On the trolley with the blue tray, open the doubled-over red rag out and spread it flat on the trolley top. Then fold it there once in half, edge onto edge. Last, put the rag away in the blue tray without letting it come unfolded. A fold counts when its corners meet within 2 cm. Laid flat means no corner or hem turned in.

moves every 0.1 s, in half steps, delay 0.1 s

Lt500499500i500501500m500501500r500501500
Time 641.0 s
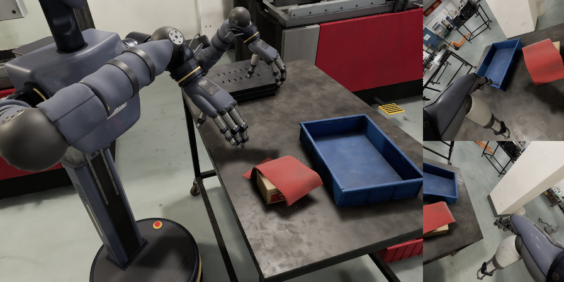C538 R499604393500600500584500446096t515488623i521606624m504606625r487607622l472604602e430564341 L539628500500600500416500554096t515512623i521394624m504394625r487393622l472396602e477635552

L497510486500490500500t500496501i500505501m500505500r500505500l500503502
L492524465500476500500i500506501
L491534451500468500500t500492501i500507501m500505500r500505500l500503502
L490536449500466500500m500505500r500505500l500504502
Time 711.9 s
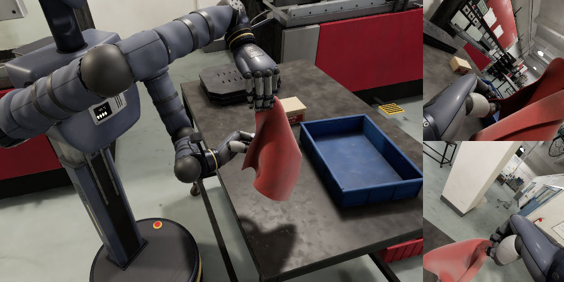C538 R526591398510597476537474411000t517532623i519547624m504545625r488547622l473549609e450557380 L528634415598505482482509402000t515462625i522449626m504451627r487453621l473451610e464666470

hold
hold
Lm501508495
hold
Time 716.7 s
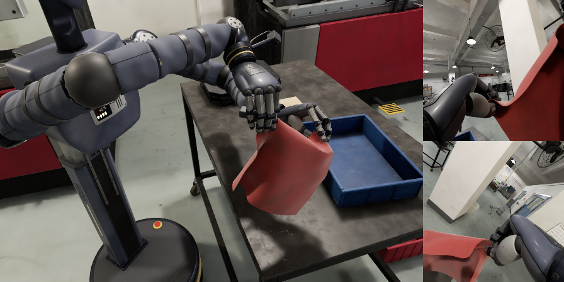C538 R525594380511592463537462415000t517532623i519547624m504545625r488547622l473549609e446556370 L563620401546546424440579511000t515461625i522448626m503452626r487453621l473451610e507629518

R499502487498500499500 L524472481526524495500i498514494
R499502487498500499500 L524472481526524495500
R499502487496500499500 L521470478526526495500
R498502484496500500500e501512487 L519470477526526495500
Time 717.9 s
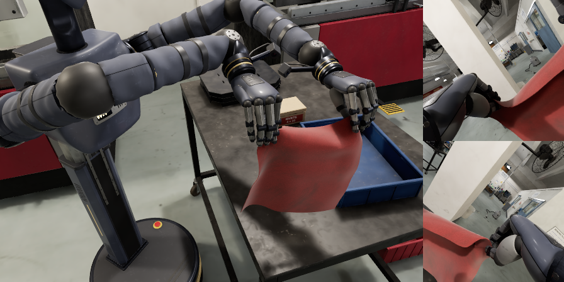C538 R524595371512589457537456418000t517532623i519547624m504545625r488547622l473549609e445558364 L574601387517580442475560576000t516461625i523448626m503453626r487453621l473451610e515561495

R499502487 L510466474526524493500e485474417
R498502489496500499500 L509470476526522495500e488494418
R499500491 L505480482519514496500e493502446
Le497504480
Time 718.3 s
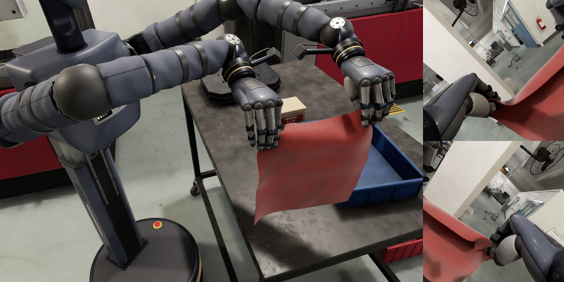C538 R524595368512588455536453419000t517532623i519547624m504545625r488547622l473549609e444558363 L576595383512588455489547588000t516461625i523448626m503453626r487453621l473451610e512558479

hold
hold
hold
hold
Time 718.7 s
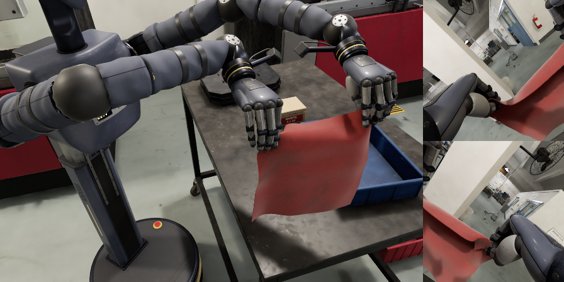C538 R524595369512588454536453419000t517532623i519547624m504545625r488547622l473549609e444558363 L576595383512588455489546588000t516461625i523448626m503453626r487453621l473451610e512558479

hold
hold
hold
hold
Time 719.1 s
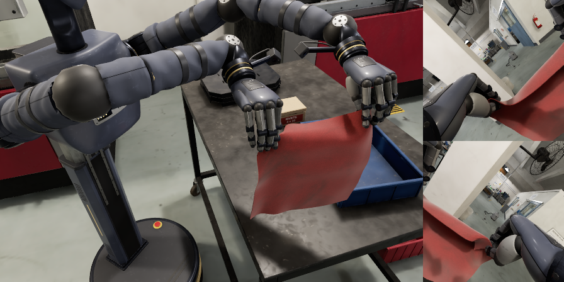C538 R524595368512588455536453419000t517532623i519547624m504545625r488547622l473549609e444558363 L575595383512588455489546588000t516461625i523448626m503453626r487453621l473451610e512558479

hold
hold
hold
hold
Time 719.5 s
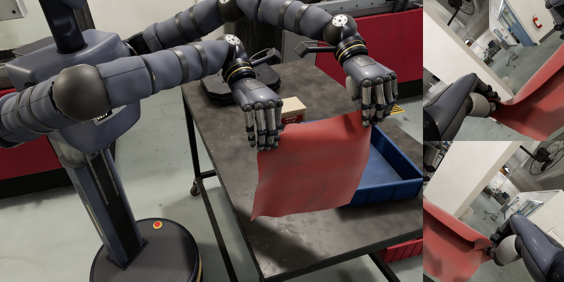C538 R524595368512588455536453419000t517532623i519547624m504545625r488547622l473549609e444558363 L576595383512588455489546588000t516461625i523448626m503453626r487453621l473451610e512558479

hold
hold
hold
hold
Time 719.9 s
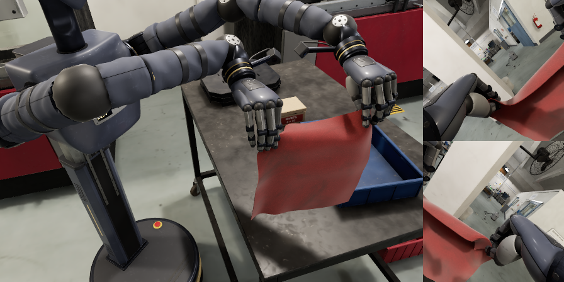C538 R524595368512588455536453419000t517532623i519547624m504545625r488547622l473549609e444558363 L576595383512588455489546588000t516461625i523448626m503453626r487453621l473451610e512558479

hold
hold
hold
hold
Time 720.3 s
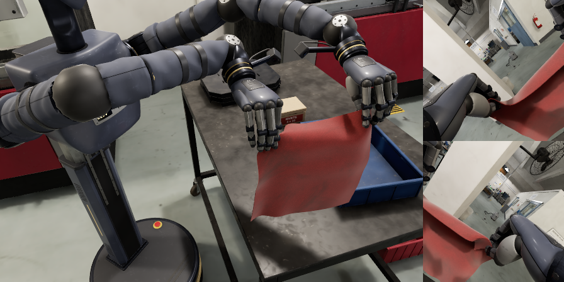C538 R524595368512588455536453419000t517532623i519547624m504545625r488547622l473549609e444558363 L576595383512588455489546588000t516461625i523448626m503453626r487453621l473451610e512558479

hold
hold
hold
hold
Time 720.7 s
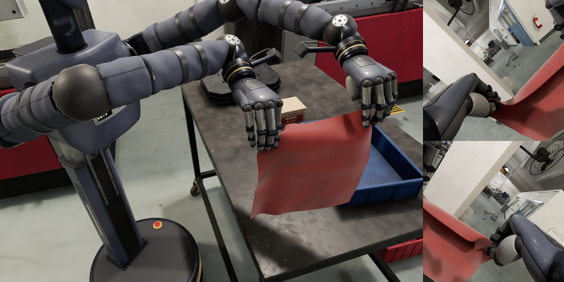C538 R524595368512588455536453419000t517532623i519547624m504545625r488547622l473549609e444558363 L576595383512588455489546588000t516461625i523448626m503453626r487453621l473451610e512558479

hold
hold
hold
hold
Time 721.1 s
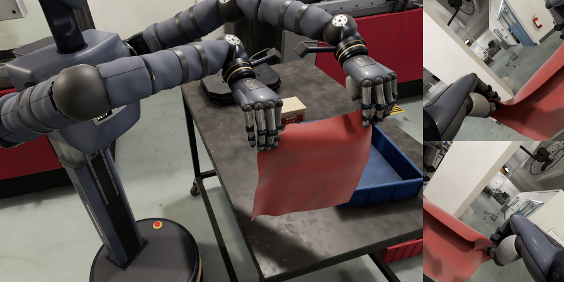C538 R524595368512588455536453419000t517532623i519547624m504545625r488547622l473549609e444558363 L576595383512588455489546588000t516461625i523448626m503453626r487453621l473451610e512558479

hold
R503532497502500501500 L506528496
R507564492504500501500 L512558492e519546496
R511580487 L515574489502500501500e523560496
R513578488504498501500 L517570489502500501500e519560495
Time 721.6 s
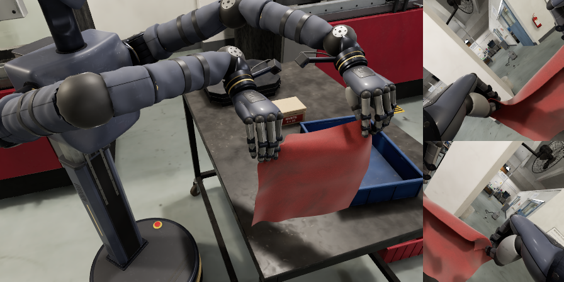C538 R525606367512589456537455419000t517532623i519547624m504545625r488547622l473549609e446564361 L577605381512589456489546588000t516461625i523448626m503453626r487453621l473451610e515566478

R511578489 L514568492503500499500e516560491
R506574490504500500500 L511566494503500499500
R505574491 L510566491
R507574492504500501500 L510568491502500501500
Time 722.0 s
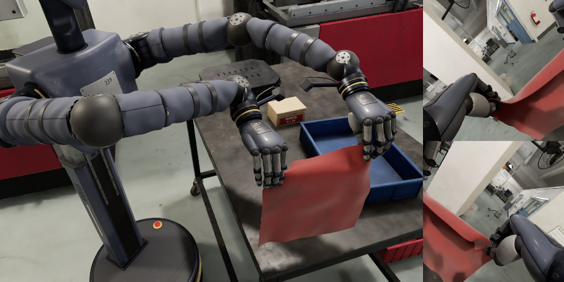C538 R528623365512590458537457418000t517532623i519547624m504545625r488547622l473549609e448572360 L580620379512589457490544589000t516461625i523448626m503453626r487453621l473451610e517578475

R504576500 L507570498
R498568510 L501566513
R486548537e507544503 L489546539
R475528561e510556506 L478526562
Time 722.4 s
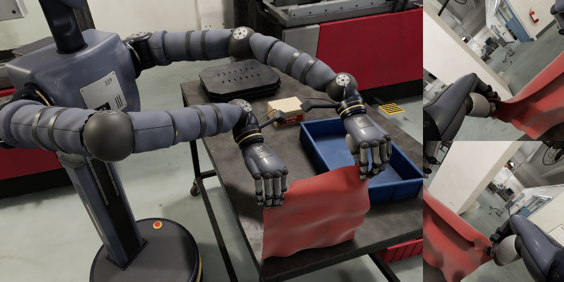C538 R527637368511591460538459417000t517532623i519547624m504545625r488547622l473549609e450581361 L580634382511590458489543589000t516461625i523448626m503453626r487453621l473451610e519584478

R472524568504500501500e508558507 L473520571
R474530563508500501500 L474530569
R477540553514500503500 L476542562
R482546547518500505500e505550510 L479550556
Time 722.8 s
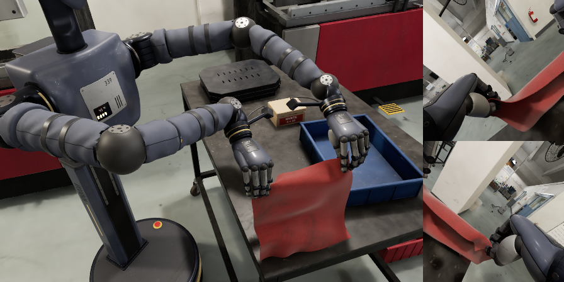C538 R522644382510593465538464415000t517532623i519547624m504545625r488547622l473549609e452591363 L575640397512590457489544589000t516461625i523448626m503453626r487453621l473451610e520584496

R483548545519500507500e503554510 L479552554
R480548546517500506500 L479550554
R480550548518500505500 L479552556
R480548546519500505500 L480552557
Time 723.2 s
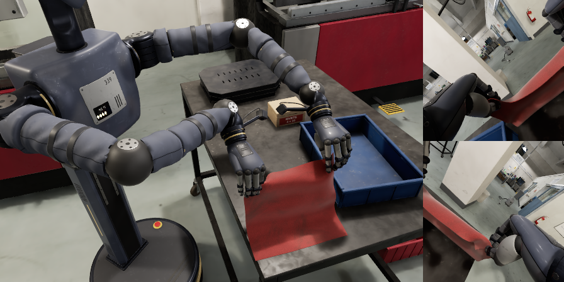C538 R518655392506597477539477411000t517532623i519547624m504545625r488547622l473549609e453601366 L570651408512590458489544589000t516461625i523448626m503453626r487453621l473451610e519589508

R484542541525500507500 L483548551
R487536534531500508500 L485540544
R489534530535500509500e491520486 L487536540
R489532528535500509500 L488536538
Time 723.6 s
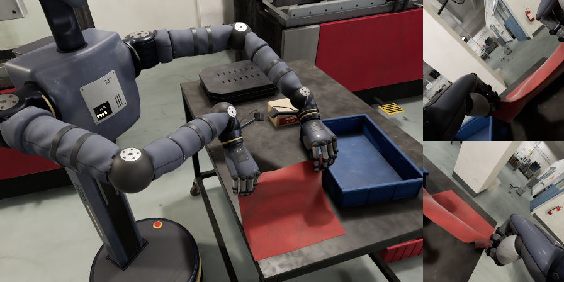C538 R515663401500600499540499408000t517532623i519547624m504545625r488547622l473549609e451606365 L567661418512590458489544589000t516461625i523448626m503453626r487453621l473451610e517595517

R489532528537500510500 L489536541
R489534530537500510500 L489536541
R489534530537500510500 L487536540
R489532528535500509500 L487536540
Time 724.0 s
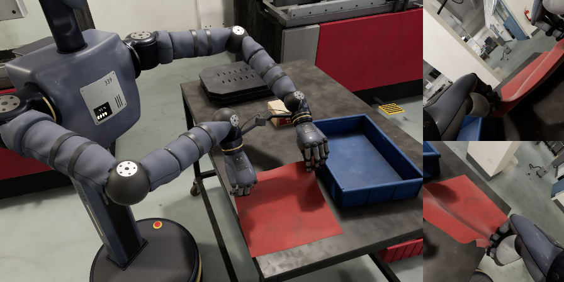C538 R512670409493597525539526412000t517532623i519547624m504545625r488547622l473549609e448613362 L564669427512590458489544589000t516461625i523448626m503453626r487453621l473451610e514600523

R490532531531498508500 L489536541
R490532532527498508500 L488536543
R490526531519500505500 L489534541
R491520529514500503500 L491530535
